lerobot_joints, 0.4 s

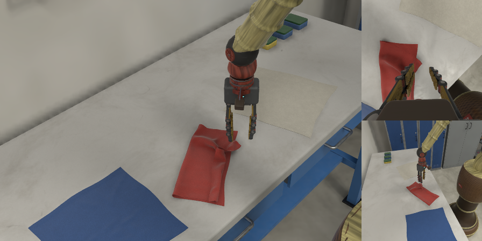R joints 11 21 33 92 0 34 40, 580 -104 68, 1 -1 -100, -77 -63 0, 45. Torso joints 324. Camera -5 592 868, 60 -49 -63, -68 -73 -8
{"j1.pos": 10.7, "j2.pos": 20.8, "j3.pos": 32.6, "j4.pos": 92.0, "j5.pos": -0.3, "j6.pos": 33.9, "j7.pos": 40.3, "grip.pos": 34, "t1.pos": 324.3}

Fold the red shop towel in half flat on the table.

{"j1.pos": 10.7, "j2.pos": 22.9, "j3.pos": 32.9, "j4.pos": 90.5, "j5.pos": -0.2, "j6.pos": 33.1, "j7.pos": 40.1, "grip.pos": 34, "t1.pos": 324.2}
